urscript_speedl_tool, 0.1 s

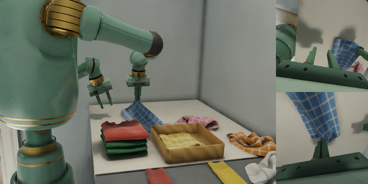R -1 333 1237, -3 98 17, -98 0 -21, 2. L -154 352 1184, 29 94 17, 93 -32 20, 36. Base. Camera 1222, 0 24 97, 100 -1 0

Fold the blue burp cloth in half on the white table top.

speedl(in_tool([0.006, -0.044, 0.040, 0.00, 0.00, 0.00]), a=5) # right
rq_move(250) # right
speedl(in_tool([0.000, 0.000, 0.000, 0.00, 0.00, 0.00]), a=5) # left
rq_move(171) # left
set_base([0.000, 0.000, 0.00])
